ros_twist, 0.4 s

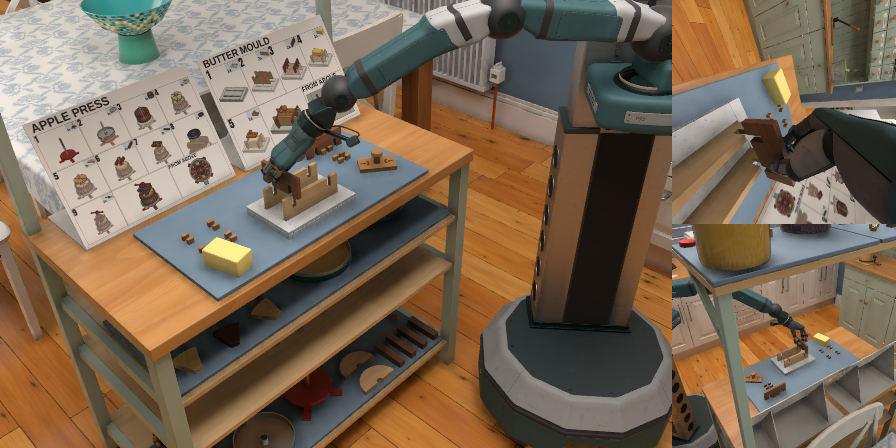R 222 -787 128, -40 -40 -82, 79 -60 -9, 5, tips 15 36 125, 21 56 125, 3 55 125. Base. Camera 1541 -466 961, -80 -12 -59, -12 99 -4

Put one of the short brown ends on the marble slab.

twist: {linear: {x: 0.001, y: 0.001, z: -0.014}, angular: {x: 0.00, y: 0.00, z: 0.00}}
gripper: {position: 0.000}
thumb: {thumb_x: 0.000, thumb_y: 0.000, thumb_z: 0.000}
index: {index_x: 0.000, index_y: 0.000, index_z: 0.000}
middle: {middle_x: 0.000, middle_y: 0.000, middle_z: 0.000}
cmd_vel: {linear: {x: 0.000, y: 0.000}, angular: {z: 0.000}}
